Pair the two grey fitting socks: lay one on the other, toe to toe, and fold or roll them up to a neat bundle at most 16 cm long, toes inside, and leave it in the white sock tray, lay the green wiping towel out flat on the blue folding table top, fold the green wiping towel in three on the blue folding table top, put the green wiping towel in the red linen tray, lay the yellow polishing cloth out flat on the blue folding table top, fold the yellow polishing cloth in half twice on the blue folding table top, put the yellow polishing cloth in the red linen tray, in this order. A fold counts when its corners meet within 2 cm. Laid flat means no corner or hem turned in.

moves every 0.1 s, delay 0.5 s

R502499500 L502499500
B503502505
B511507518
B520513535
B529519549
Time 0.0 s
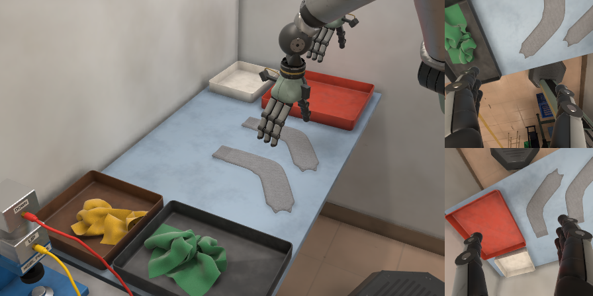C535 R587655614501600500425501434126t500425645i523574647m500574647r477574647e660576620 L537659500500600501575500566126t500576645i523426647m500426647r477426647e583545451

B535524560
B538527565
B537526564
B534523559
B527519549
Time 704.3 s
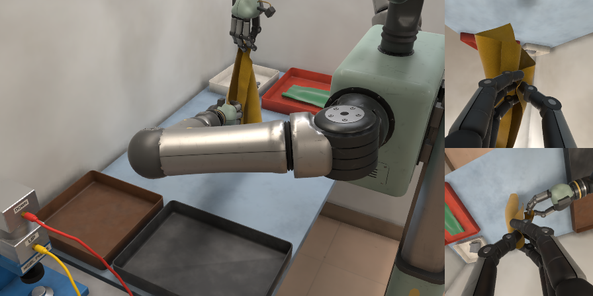C535 R516631566501600500430501428000t500497645i523495644m500511650r477499644e592549571 L503683558531534589406500533001t500507646i523499645m500489648r477502645e464627425

R507500497499486499500 L499493483491502503500
R507500498499485499500 L499492482491503503500
R508500498499485499500 L499491482490503503500
R508500497499486499500 L500490482490502503500e502473498
R509500497499486499500 L501490482490502503500
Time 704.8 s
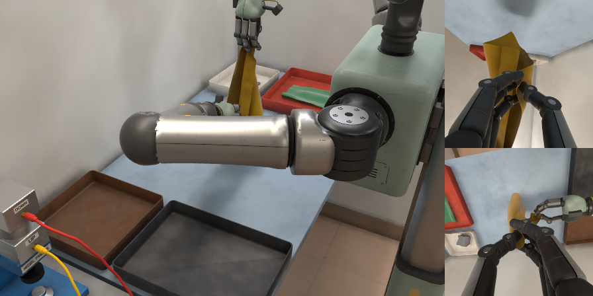C535 R519631566502600500450501413000t500497644i523495644m500511650r477499644e593549571 L502680549531549582407501535001t500507646i523499645m500489648r477502645e463614421

R508501496499486499500 L502490482490502502500
R508502496498485499500 L502490482490502502500
R508502496498486499500e500506505 L503489483491502503500
R509503496499486499500 L504489483491502503500
R510504496499485499500 L505490484490502503500
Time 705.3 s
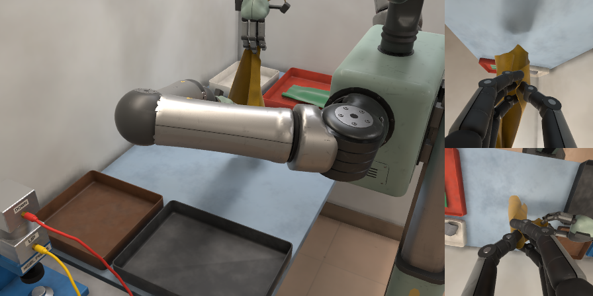C535 R522632565505600499476500403000t500497644i523495644m500511650r477499644e595548571 L501676539531564571408502539001t500507646i523499645m500489648r477502645e464601419

R511503496498486499500 L505489484490503503500
R510503496498486500500 L505489484490503503500e508477506
R509504497498486500500 L505489485490502503500
R509505497498486499500 L506490485490502503500
R510506496498485499500 L506490485491502503500
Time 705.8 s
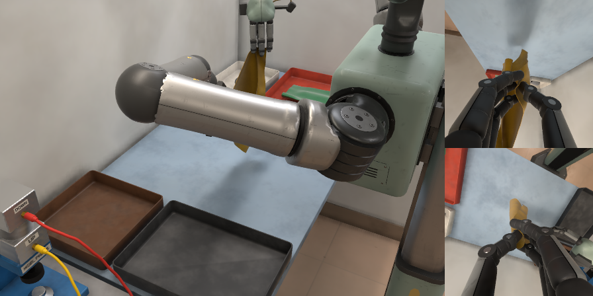C535 R526633564507600497503497400000t500497644i523495644m500511650r477499644e597550573 L502671530530577557409504541001t500507646i523499645m500489648r477502645e466590419

R510506495498485500500e502506506 L506490486491502503500
R511507495498486500500e502510511 L507490486490502502500
R512508496498486500500 L508490487490502502500
R511509497498486499500 L507490488490502503500
R509510496498486499500 L508490488490502503500
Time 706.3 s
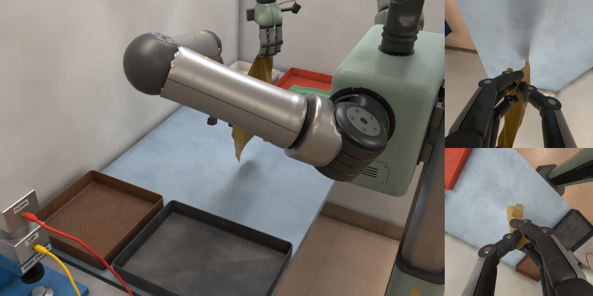C535 R531636562509599496530493405000t500497644i523495644m500511650r477499644e600551574 L505666521527587541411507544001t500507646i523499645m500489648r477502645e471579421

R509511495498486500500 L509491488491502503500
R510511495498486500500 L510493489491502503500
R512512496498485500500 L510494490490502503500
R511514496497486500500e501511509 L510494491490502503500e515486518
R511515495497486500500e499516513 L511495491490503503500
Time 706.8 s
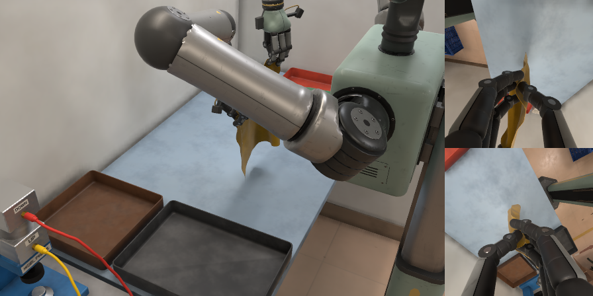C535 R537642560512599494557489418000t500498644i523495644m500511650r477499644e602554578 L508660513523595522412511546000t500507646i523499645m500489648r477502645e476569426

R511515496498486500500 L511496491491502502500
R510514496498486500500 L512495492491502502500
R507511495498489500500 L510496493493502502500
R505508496498492500500 L508497494495501502500
R503504497 L505498496497500501500
